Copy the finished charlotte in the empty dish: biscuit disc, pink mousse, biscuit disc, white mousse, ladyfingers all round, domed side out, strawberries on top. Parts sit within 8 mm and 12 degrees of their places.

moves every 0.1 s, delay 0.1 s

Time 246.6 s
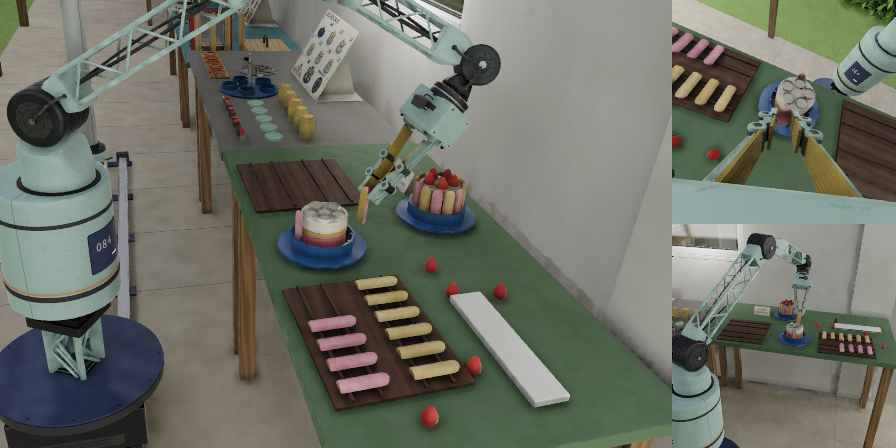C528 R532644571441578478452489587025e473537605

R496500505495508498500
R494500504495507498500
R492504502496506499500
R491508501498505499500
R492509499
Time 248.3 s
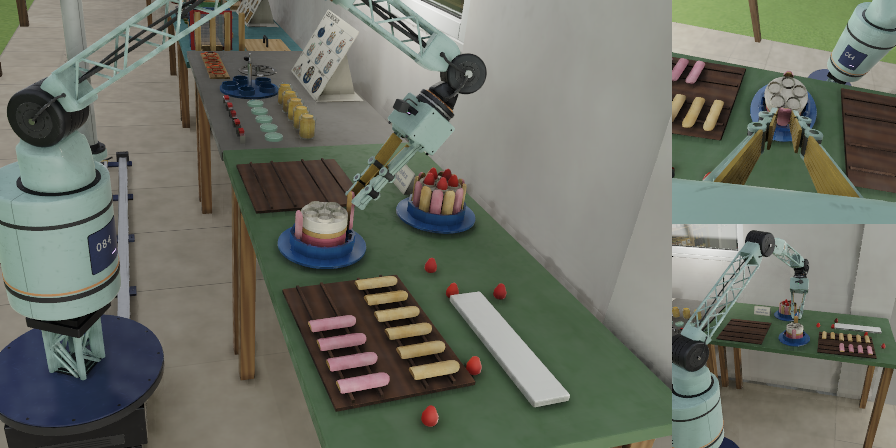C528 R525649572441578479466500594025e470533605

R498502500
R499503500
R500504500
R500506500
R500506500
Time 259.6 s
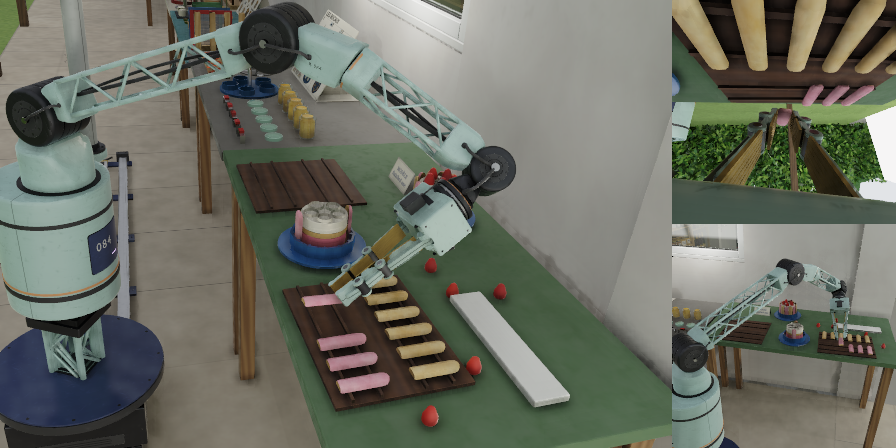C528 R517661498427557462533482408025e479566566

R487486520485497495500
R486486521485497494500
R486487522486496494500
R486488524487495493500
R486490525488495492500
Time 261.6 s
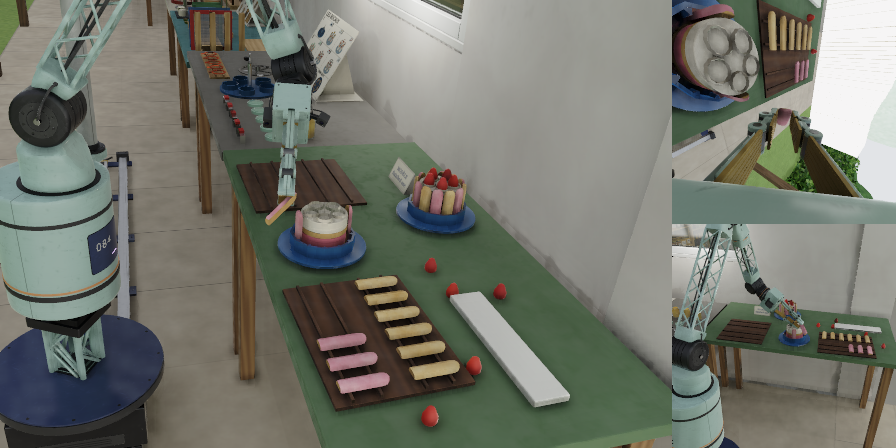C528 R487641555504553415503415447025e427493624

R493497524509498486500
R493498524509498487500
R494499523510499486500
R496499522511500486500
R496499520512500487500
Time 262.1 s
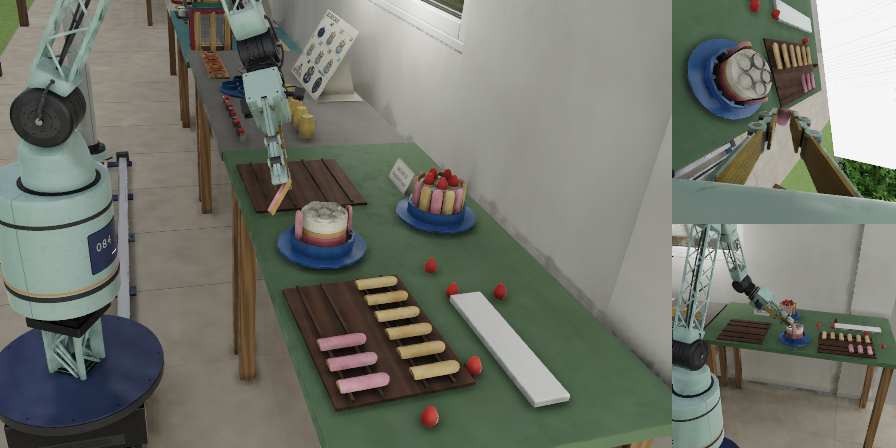C528 R483640568524560424481426435025e410483628

R497500517512501488500
R498501515512502488500
R500502514513503489500
R500502513513503489500
R503502512513504490500
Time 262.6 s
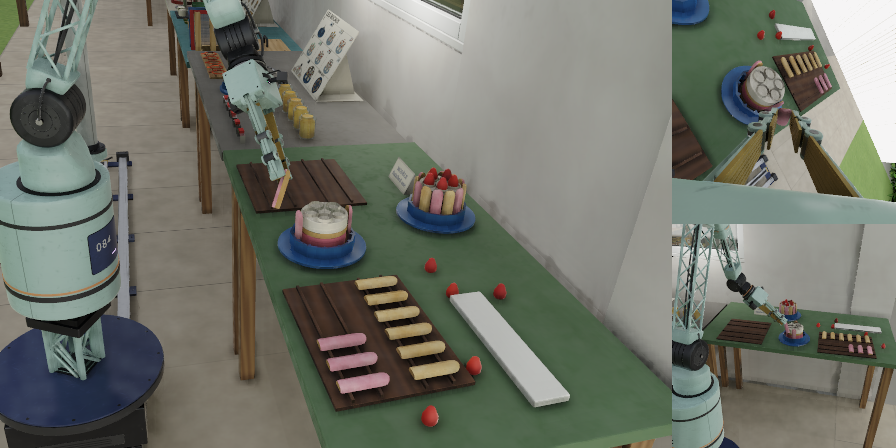C528 R482640578536568436463448423025e396478627

R504503510513504490500
R505504508513505491500
R506503507513505491500
R507503505512505493500
R507504502511505494500
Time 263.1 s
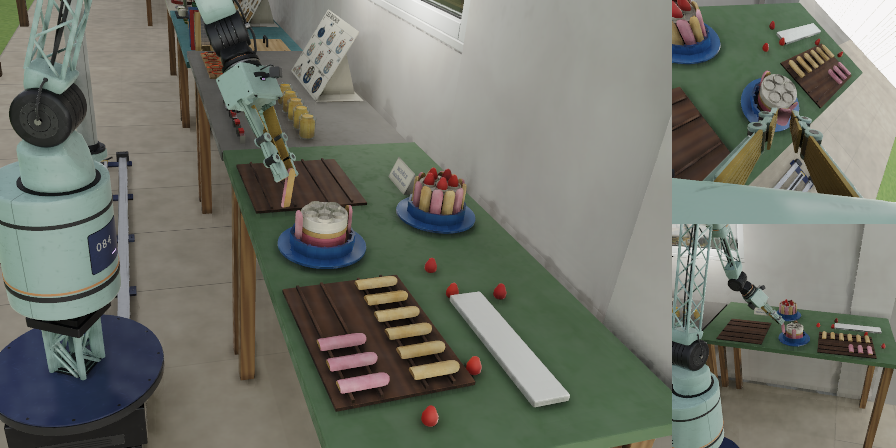C528 R484641583543574449448474419025e390475624

R508504501510505494500
R507503500509505495500
R507503500508505496500
R507504498506504496500
R508508497505503497500
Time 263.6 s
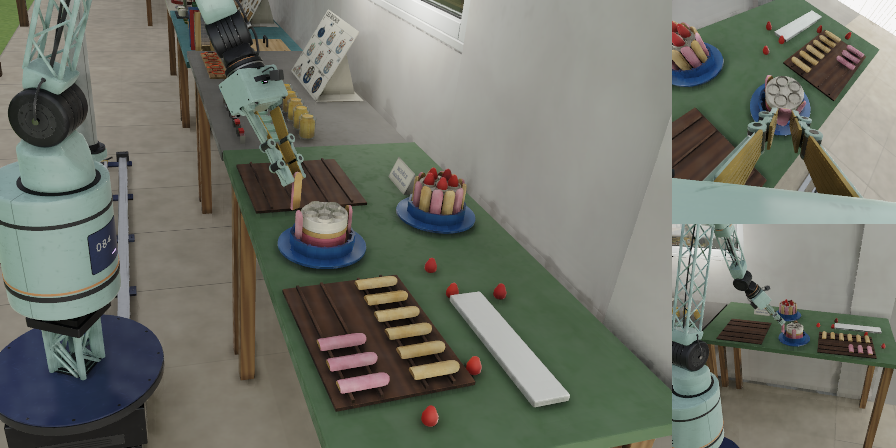C528 R488643583546578457438493422025e389475621

R508510495504502498500
R507510495502501499500
R505508496
R504506497
R502504497
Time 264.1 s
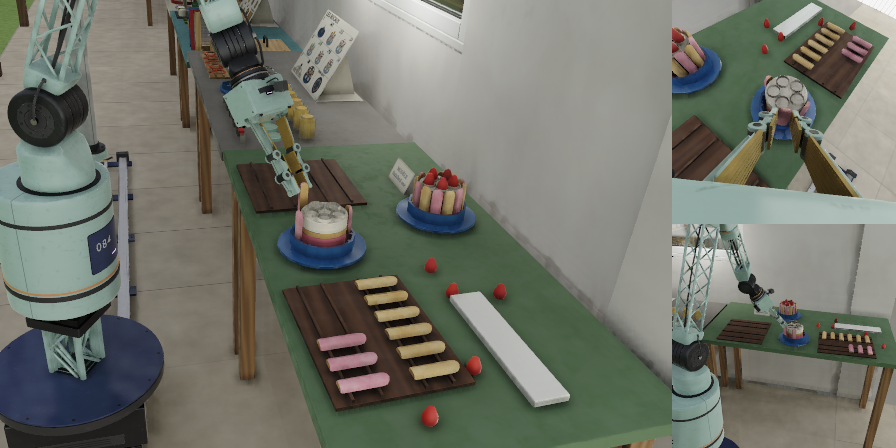C528 R492648580546579459436498423025e396477618

hold
R500500500
hold
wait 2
R501500499
R501500498
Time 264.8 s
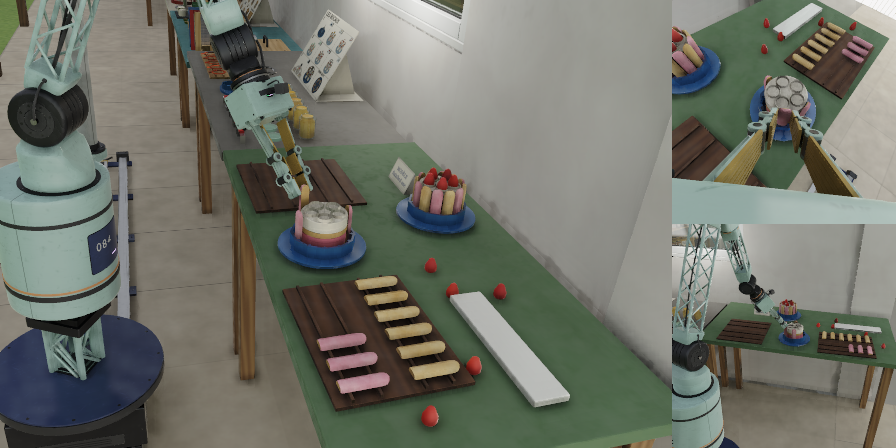C528 R492649580547579459436498423025e397478618

R502500498
hold
R501501499
R501503499
R501505500
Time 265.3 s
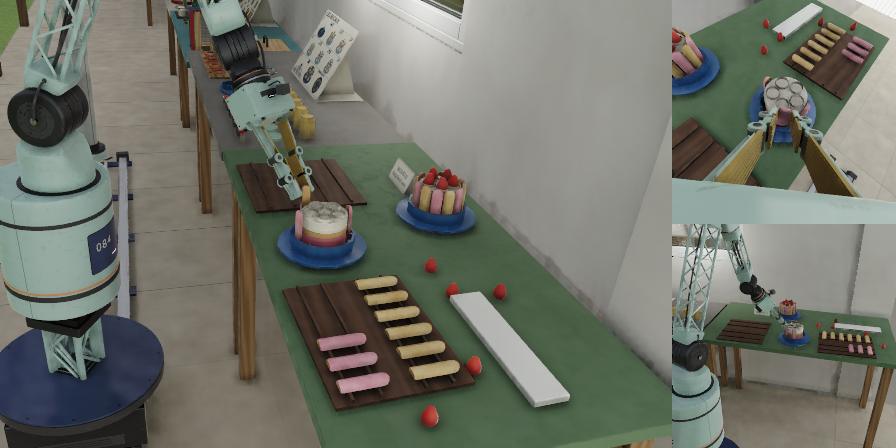C528 R493649579546579459436498423025e398478617

R500506501
R500505501
R500505500
R500505500
R500506499
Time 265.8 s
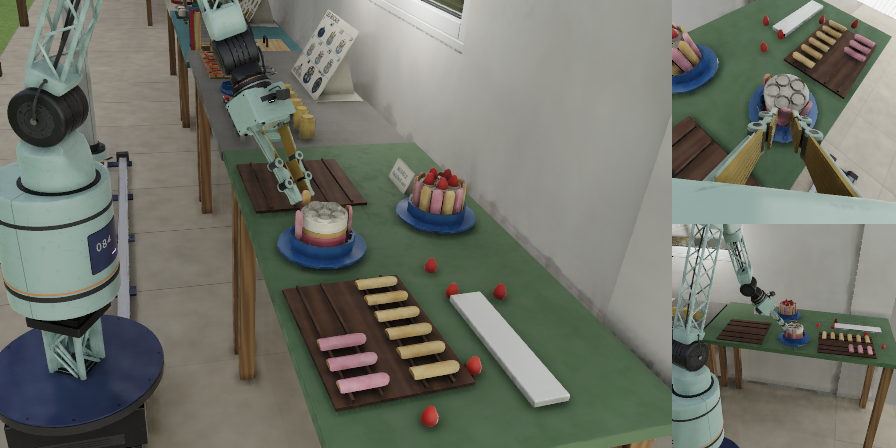C528 R493652579546579459436498423025e401479617

R500506499
R500506499
R500506500
R500505501
R499504501
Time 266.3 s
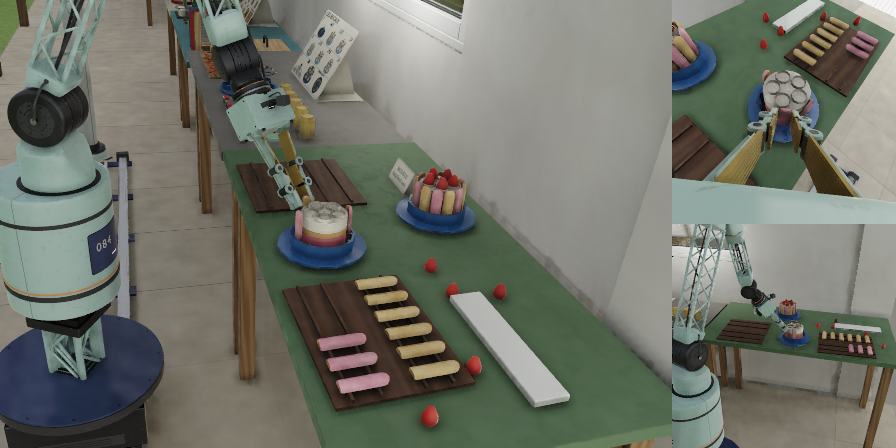C528 R493656579546579459436498423025e405481617

hold
R499501500
hold
hold
R500500500500500500514
R500500500500500500509
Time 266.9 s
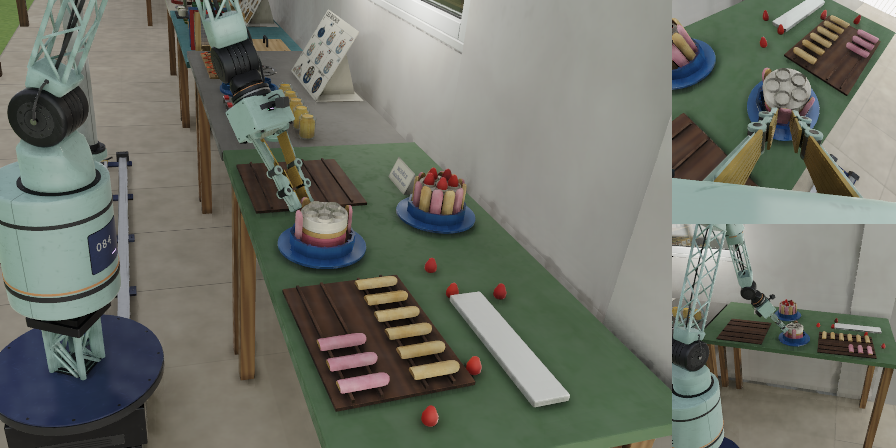C528 R493657579547579459436498423025e406481617

hold
hold
hold
hold
R500498500
R500493500e500493500
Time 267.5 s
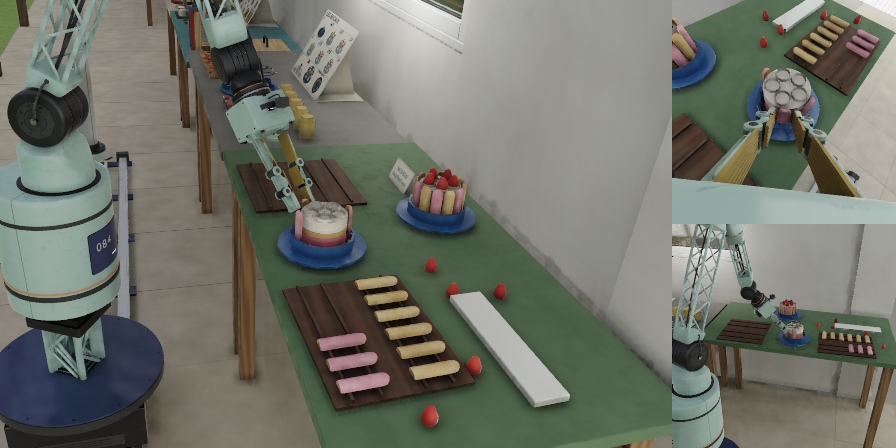C528 R493656579546579459436498423034e406481617

R500486500e502486500
R501480500e500480500
R500475500e495478500
R500475500e495477500
R500477500e498478500
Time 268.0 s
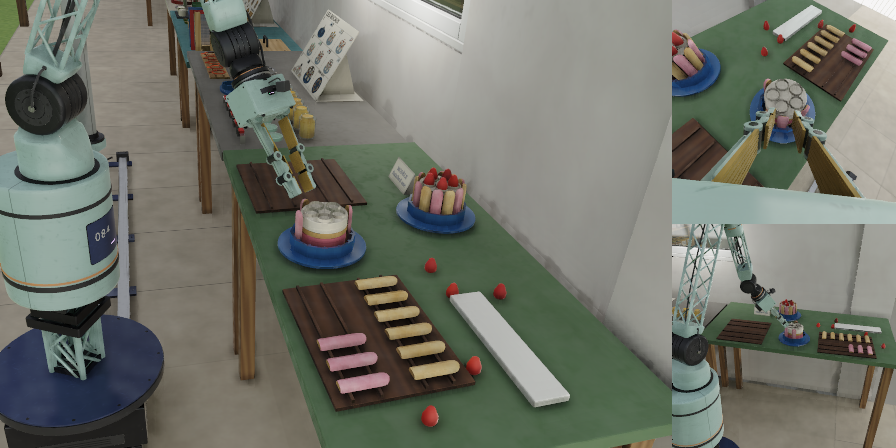C528 R493646579547578459436498423035e405473617

R501481500e501480500
R500481500e501481500
R500481500e501481500
R500481500e501480500
R500481500e501480500
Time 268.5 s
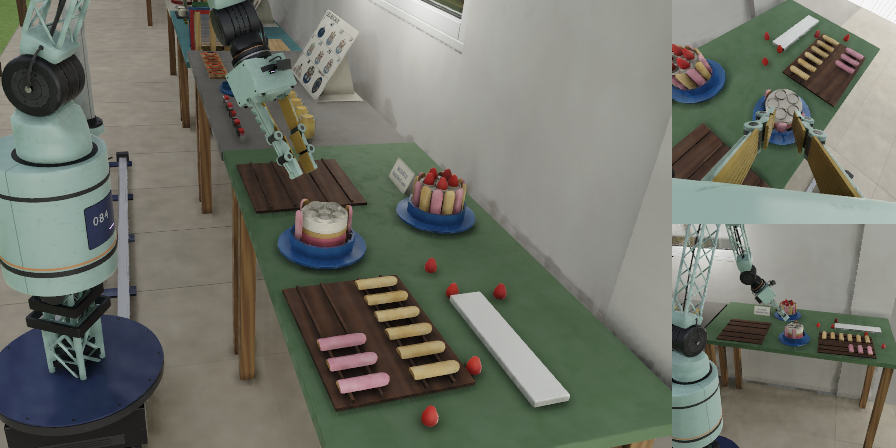C528 R493635579547579459436498423035e404462617

R500480500e500480500
R500482500e503481500
R500489500e508486499
hold
hold
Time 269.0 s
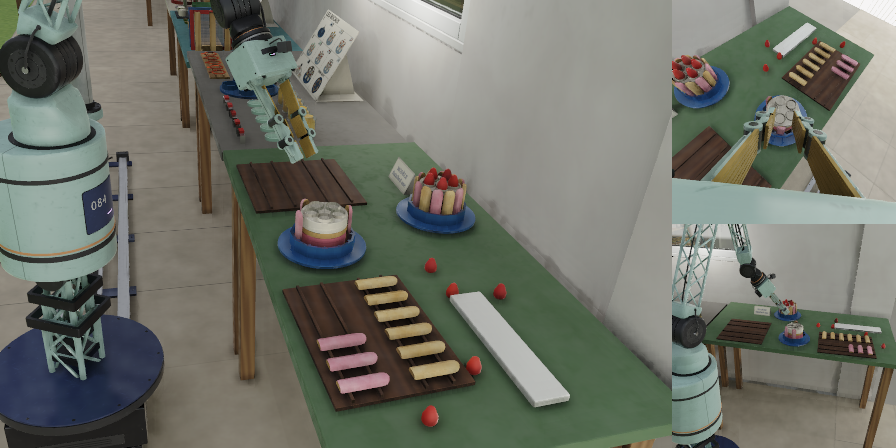C528 R493627579546579459436498423035e406452617

hold
hold
hold
R501499499499500500500
R501499498497499501500
R503500497494497502500
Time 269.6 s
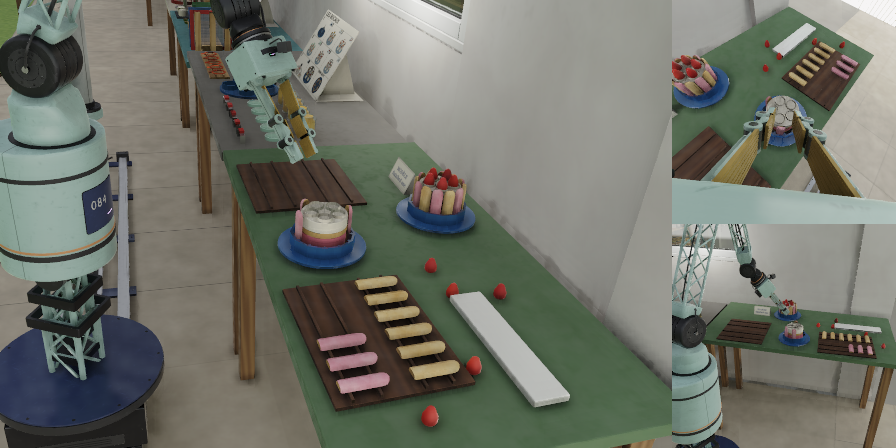C528 R493627579547578459436498423035e406452617

R504500496492496503505
R506501495490495505500
R507500493487494506500
R509501493486494507496
R509501493486495508500
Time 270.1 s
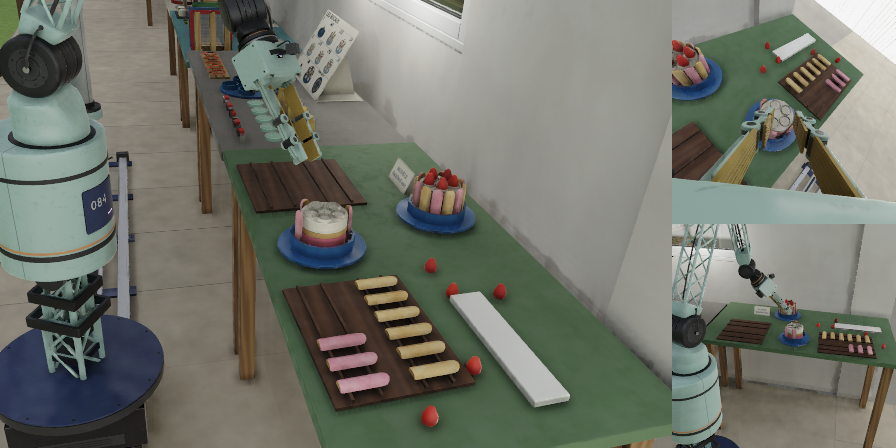C528 R496627576545575450444480420040e412454619

R510502492485495508500
R511502491485496508508
R510503491486496509500
R511504491486497510503
R511504489486497510500
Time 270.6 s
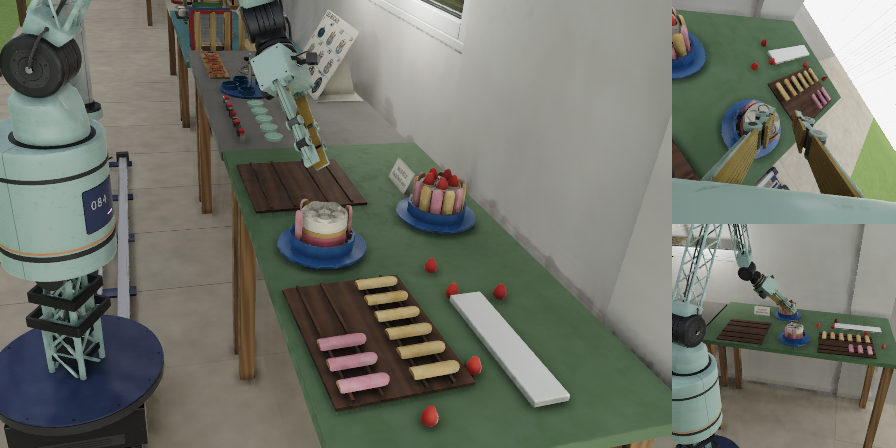C528 R501628572538567437458452423038e424461624

R511505489486498511500
R510505489487499511500
R512506489487499511500
R512506488487500512504
R512506488488501513500
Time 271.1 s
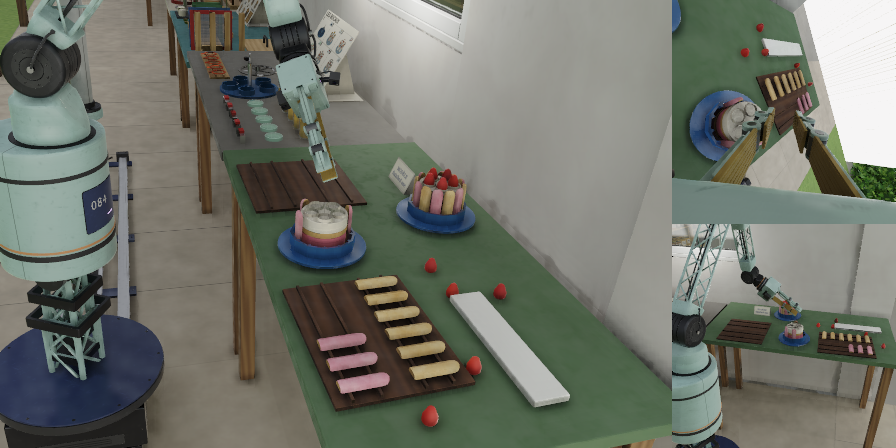C528 R507631566527558423475427436039e440471628

R513507488489501513497
R513507488490502513500
R514507488490503514500
R514507488491503514500
R513507487492504514500
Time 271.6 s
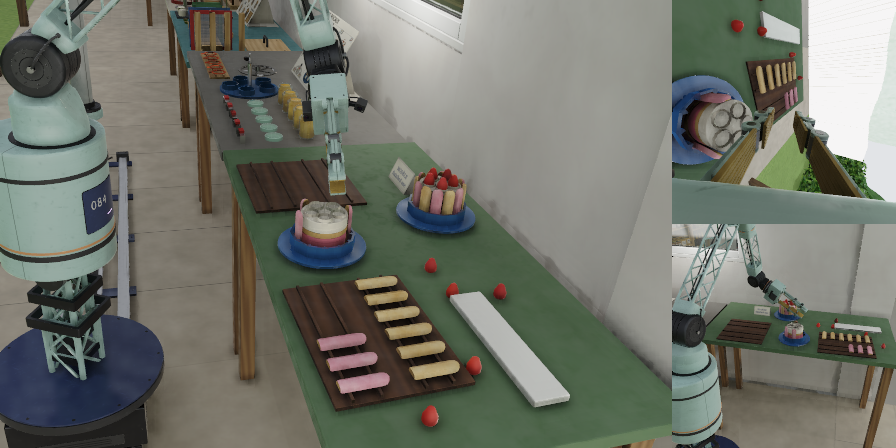C528 R514635559510548413495413452040e456486629

R513507486493505514500
R515509486495506514500
R515509486496506514505
R516510486498506514500
R516512486499507514500
